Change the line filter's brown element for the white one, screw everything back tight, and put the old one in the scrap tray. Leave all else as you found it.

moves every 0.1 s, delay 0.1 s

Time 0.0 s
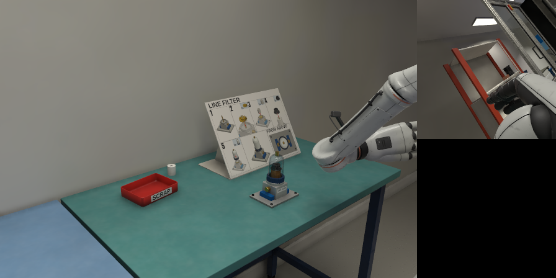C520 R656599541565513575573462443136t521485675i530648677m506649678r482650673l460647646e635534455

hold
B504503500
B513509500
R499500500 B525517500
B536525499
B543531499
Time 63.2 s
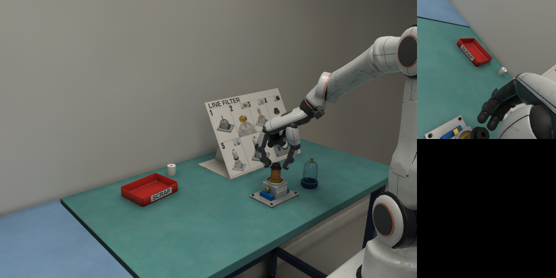C520 R559629546497600501408497540038t522536676i534596678m509596678r486558587l469557578e613528445

R501499499502528500500l501499506
R501499499502525499500r500500503
R500499499501521500500r500500503
R500499499501519500500r500500503
R500500499501517499500
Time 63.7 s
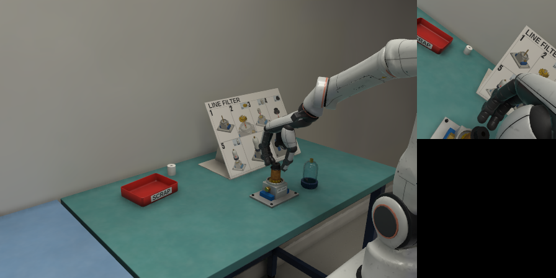C520 R559629545497600502437496578038t522537676i534596678m509596678r486557592l470555585e616528431

R500499499501515499500
R500499499501514500500r500500501
R500499500501514500500
R500500500500514499500
R500500500500515499500
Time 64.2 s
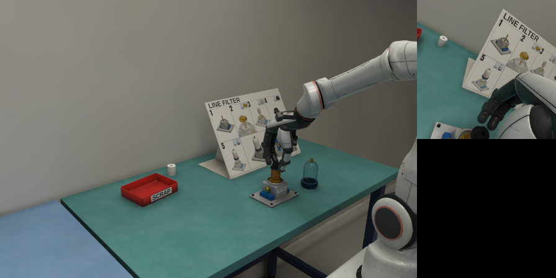C520 R559628545498600504462495592038t522537676i534596678m509596678r486557594l470555585e619529427

R501500500500516499500
R501500499500519499500
R500500499500522499500
R500500500500526500500
R500499501500533500500
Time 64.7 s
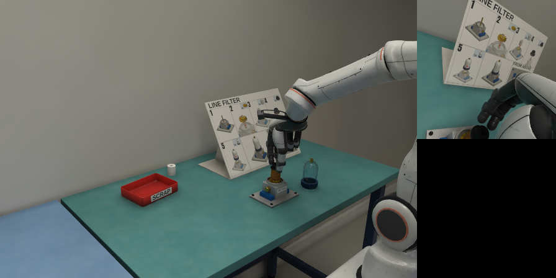C520 R559629545499600504497496600038t522537676i534596678m509596678r486557594l470555585e620528429

R500500500500541499500
R499500500499546499500
R498501500499548499500
R499501500498548499500
R499501500498550499500
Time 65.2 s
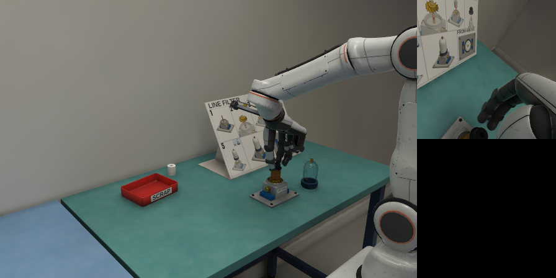C520 R559628545500600505570496571038t522537676i534596678m509596678r486557594l470555585e609528444

R499501500497552499500
R499502499497554500500
R499502499497555500500
R500501500497555500500
R500501500498554501500
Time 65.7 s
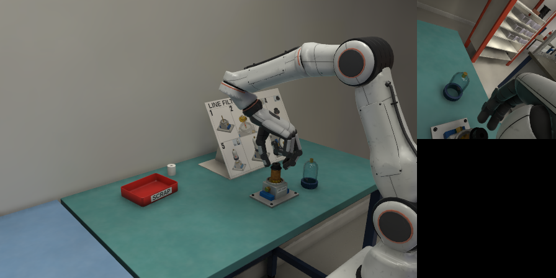C520 R559628545503600502598497480038t522537676i534596678m509596678r486557594l470555585e589536467

R500502500498554502500
R500501500498555502500
R501500500498553502500
R501500500499549502500
R501499500499546502500
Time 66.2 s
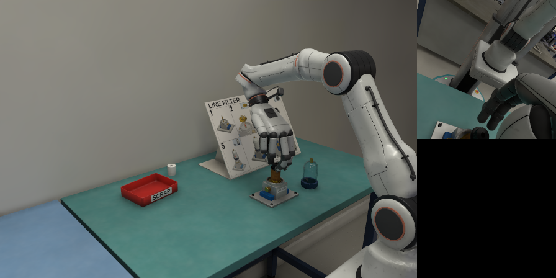C520 R559629546503600499536498407038t522537676i534596678m509596678r486557594l470555585e588545485

R501498500499542503500
R501498499500535503500
R500498499500523503500
R499498499500510503500
hold
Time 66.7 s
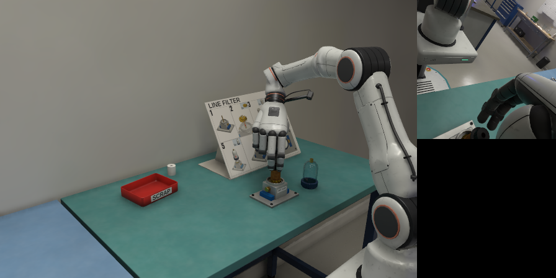C520 R559629546500600497475498403038t522537676i534596678m509596678r486557594l470555585e596543486

hold
R501500499500499501500m500499500
R501500500500498500500t500506500i500494500m500493500
R501499500500497500500t500511500i500489500m500488500
R500499499501496500500t500511500i500489500
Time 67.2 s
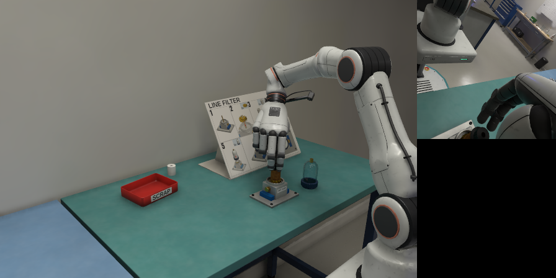C520 R559629546499600497477497403032t522540676i534593678m509592678r486557594l470555585e597543486

R500499498501492500500t500503500i500495500
R500500499500485500500t500499500i500501500m500498499
R500500499500473500500t500509497i499497499m500495497r500500498l500501498
R500500499500462499500t501519494i498492497m500491495r500500496l501500496
R500499498500454499500t502524492i498489496m500487494r500500496l501501496
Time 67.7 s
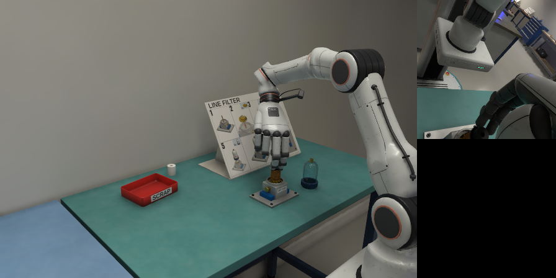C520 R559629546499600498509498400020t522545676i534586678m509587678r486557593l470556584e594544487

R500500498500450499500r500500496l501501496
R500499498501446498500m499486494r500500496l501501496
R501499498502444498500r500500496
R501499499502443498500r500501496l500501497
R501499499501443498500r499501496l500501497
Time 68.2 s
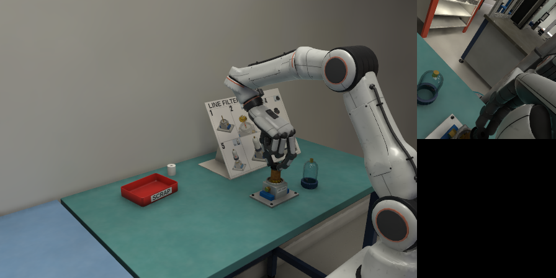C520 R559629545501600499587499451019t523546676i533585677m508586678r486557586l470557578e586542479

R502499499501443498500
R502499499502444499500t501523492r499501496l500501497
R502499499502445500500
R502499499501447500500
R502499499501448500500r500502499l500501499
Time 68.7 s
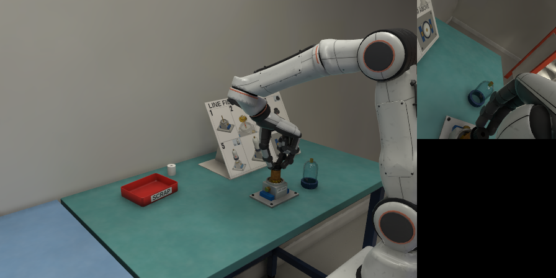C520 R559628545503600502585497552018t522546676i533585677m508586678r486558581l469559573e597531456

R502499499502452500500
R502499499502453501500
R502499500501454501500t501523493r500502499
R502499500501460501500
R502500499501468501500
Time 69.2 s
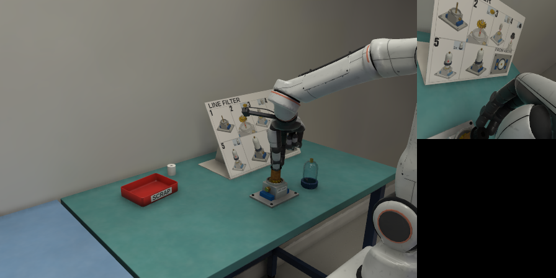C520 R559628545501600503513497599018t522546676i534585677m508586678r486561580l469560573e617528435

R501500499501473502500
R501500499501477502500
R501500500501481501500
R501500500500483501500
R501500500500485501500
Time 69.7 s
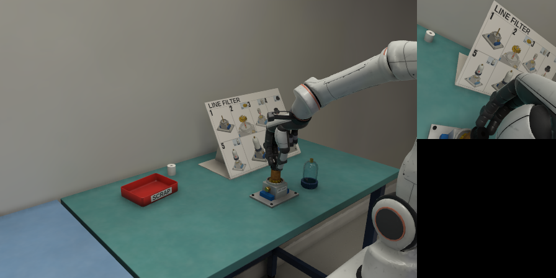C520 R559628545500600505468496595018t522547676i534586677m508587678r486561579l469560573e620529428

R501500500500485501500
R501500500500485501500
R501500500499485501500
R501500500499484501500
R500500500499483501500
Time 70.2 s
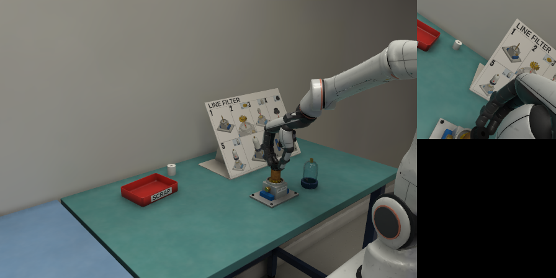C520 R559628545499600504442496581018t522547676i534586677m508587679r486561579l469560573e618528428

R500500500499481501500
R500500500499478501500
R500499500500474500500
R500499500500471500500
R500499501499467500500
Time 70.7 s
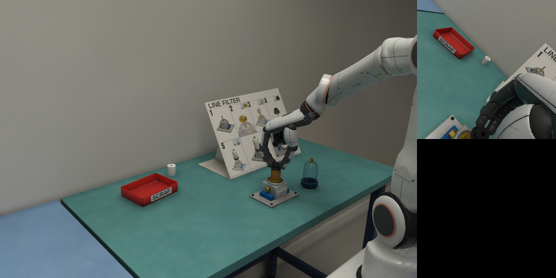C520 R559628546498600504414496551018t521547676i534586677m508587679r486561579l469560573e615528436

R500499501499462500500
R500499501499458500500
R499499500499454500500
R499499500498455499500t503522493i498490497m500485493
R499499500498459499500
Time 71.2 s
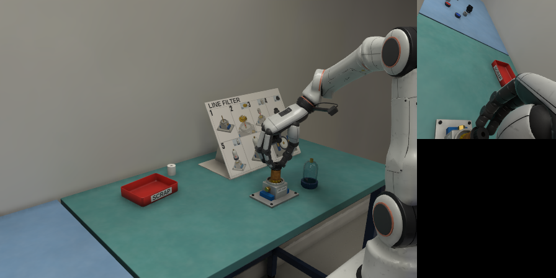C520 R559628546496600502403496476018t521547676i533585677m508586679r486561579l469560573e610530458

R499499500498469499500
R500499500498484499500
R500499499
hold
hold
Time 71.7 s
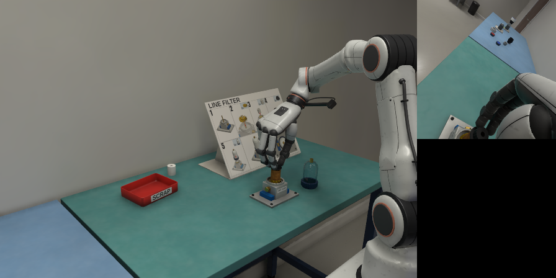C520 R559628546496600499418496443018t522546676i533585677m508586678r486561579l469560573e607535473

R500499499500502499500t501514496i499494498m500491496
R500499499500504499500t500502500i500499500m500499500
R501499498501505499500t500499500i500501500m500501500
R501500499501507500500t500499500i500502500m500502500
R501500499500519500500t501499500i500502500m500503500
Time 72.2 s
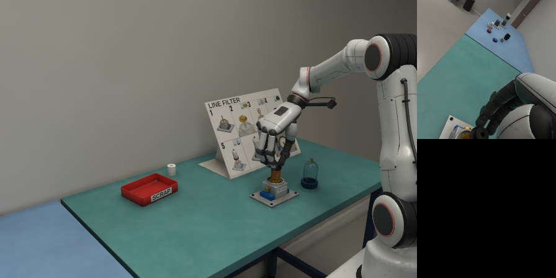C520 R559628546497600500415497448021t521544677i534586678m508587679r486561579l469560573e607534472

R501500499500532500500t501498500i500503500m500503500
R501499498500540500500t501493500i500508500m500509500r500498503l501498503
R501499498501544501500t501491499i500508500r500496505l500498504
R502498498502545501500t500493500r500497509l501497508
R502498498502541500500t500498500m501501499r500499506l500499505
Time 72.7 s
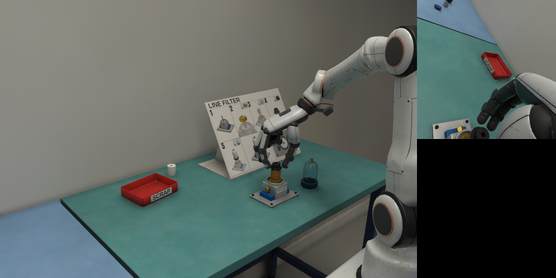C520 R559629546497600500401497511038t522536676i534595678m508596679r486558583l469558576e611529455

R501499498502536500500t499501500r500500504l500500504
R500499499502533500500t500502500r500500503l500500502
R501498499502529500500r500500503l501500502
R501499499502524500500r500500503l501500502
R500499499502521500500r500500503l501500502
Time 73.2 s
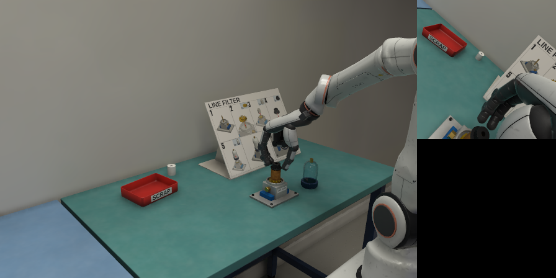C520 R559628546497600502426497567038t522537676i534596678m509596678r486558591l469557582e615528434

R500499499501519500500
R500499499501517500500l500499501
R500499500501515499500l500499501
R500499500501514499500
R500499500501514499500
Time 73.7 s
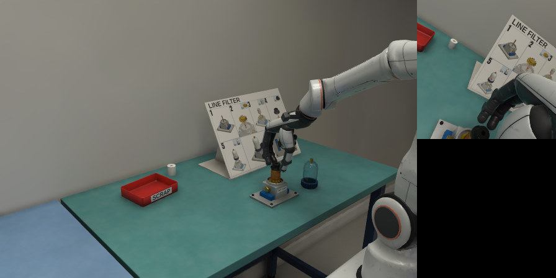C520 R559628545498600504452496587038t522537676i534596678m509596678r486558593l469556584e618528428

R500499499500515500500
R500499499500515500500
R500500500500517499500
R500500500500519499500
R500500500500522499500
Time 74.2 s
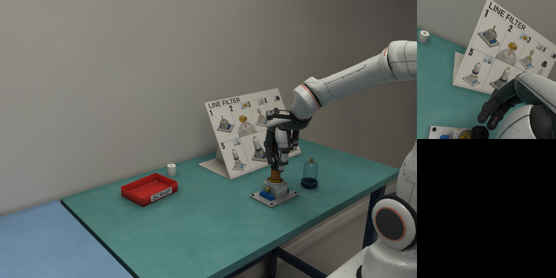C520 R559628545498600504480496598038t522537676i534596678m509596678r486558593l469555584e620529427

R500500500500525499500
R499499500500533499500
R499500500500541499500
R499500501500545499500
R499500500499547499500
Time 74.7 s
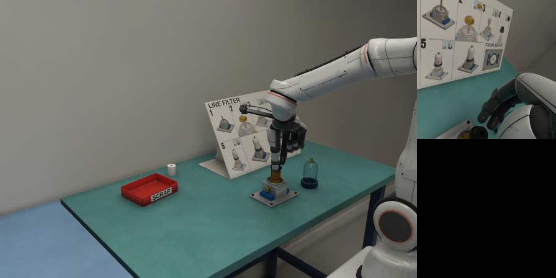C520 R559628545500600505541496591038t522537676i534596678m509596678r486558593l469555584e616528436

R499501500498549499500
R499501500498550499500
R499501500498552499500
R499501499498554500500
R499502500497555500500
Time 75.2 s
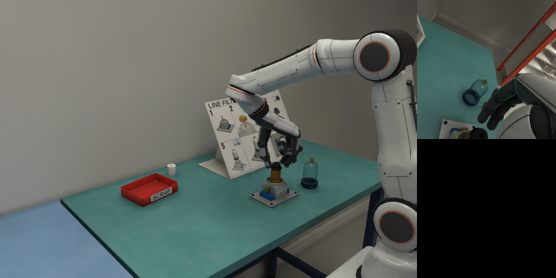C520 R559627545502600504598497520038t522537676i534596678m509596678r486558593l469555584e596531458

R499502500497554501500
R500502500498555501500
R500501500498554501500
R500501501498553502500
R501500500498553502500
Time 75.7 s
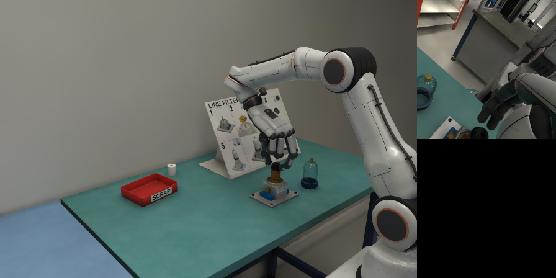C520 R559628545503600500569498427038t522537676i534596678m509596678r486558593l469555584e586543480

R501499500499550502500
R501499500499545502500
R501499499499540503500
R501499500500535503500
R500498500501523503500
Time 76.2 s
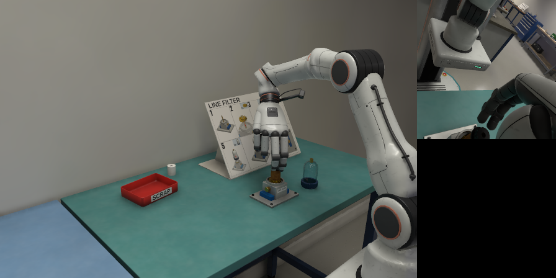C520 R559629546501600497490497401038t522537676i534596678m509596678r486558593l469555584e594544487

R500498499501510503500
R500498499500502502500
hold
hold
R501500499500499501500
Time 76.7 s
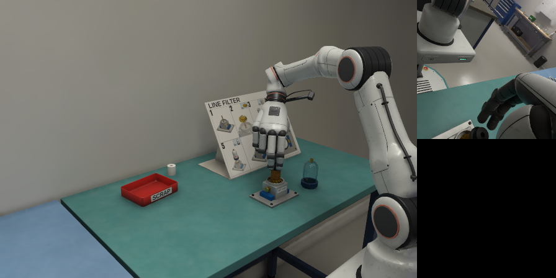C520 R559628546499600497475497403038t522537676i534596678m509596678r486558593l469555584e597543486

R501500499500498500500t500506500i500495500m500494500
R501499499500497500500t500511500i500490500m500489500
R500499499501496500500t500511500i500489500m500489500
R500499499501492500500t500501500i499500500m500499500
R500500499500485500500t500508497i499499499m499498498r500500498l501500498
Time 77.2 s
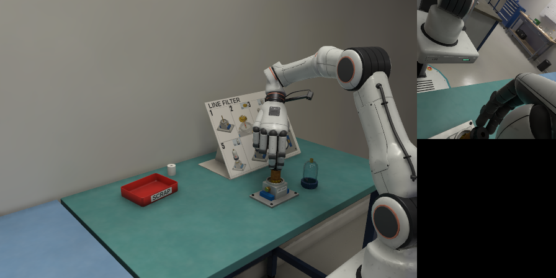C520 R559628546499600498480498402022t522544677i534587678m509587678r486558593l469555584e597543486

R500500499500473500500t501517494i499495498m499494496r500500496l501501496
R500500498500462499500t502522493i499491497m499491496r500500496
R500499497500454499500m500490496r500500496l501501496
R500499497500450498500t501521494i499492498m500488496r500500496l501501497
R500499497501447498500t501521493r500500496l501501497
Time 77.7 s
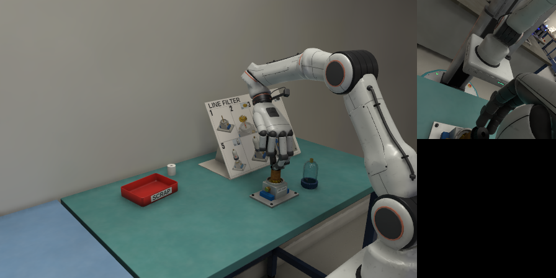C520 R559628546499600498544498410019t523546676i533586677m508588677r486557588l470557579e590545486

R500499498501445498500t501522493i499493498r500501496l500501497
R501499498501443498500r499501496l500501497
R502499498501443498500t500522493r499501496l500501497
R502499498502444499500
R502499498502444499500r500501497l500501497
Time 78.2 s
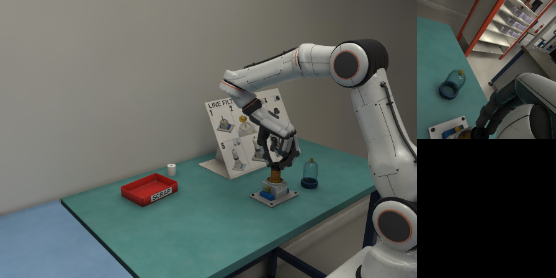C520 R559628545502600500600498493019t523546676i533585677m509587678r486558582l470559575e588537470

R502499499501446499500
R502499499501446500500
R503500499502449500500m500489495r499502499
R503500499502452500500
R502500499501454501500
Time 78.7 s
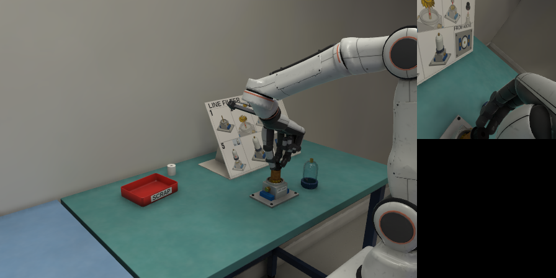C520 R559628545503600503560496580019t523547676i533585677m509587678r486560580l469559572e606528447

R502500500501454501500
R502500500501459501500
R502500499501467501500
R502500499501473502500
R502500500501477502500
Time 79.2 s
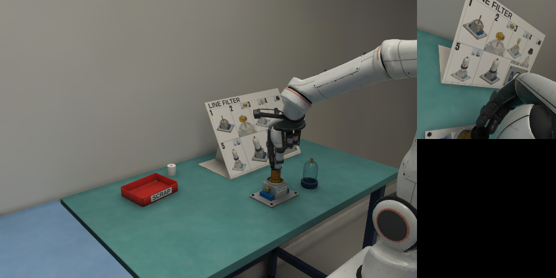C520 R559628545501600504490497599019t522548676i534586677m509588678r485560580l469559572e620528431

R501500500501481501500t500520493m499487494
R501500500500483501500
R501500500500484501500
R501500501500485501500
R501500501500486501500
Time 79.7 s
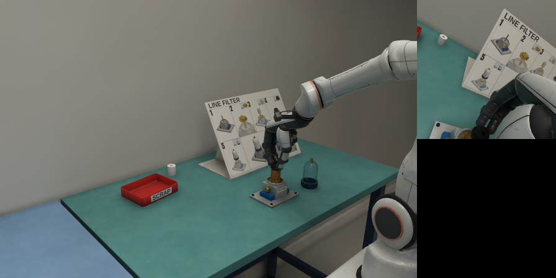C520 R559628545499600504457496590018t522548676i533586677m508588678r485560580l469559572e619529427

R501500501500485501500
R501500500500484501500
R500500501500482501500
R500500501499480501500
R500500501499478500500
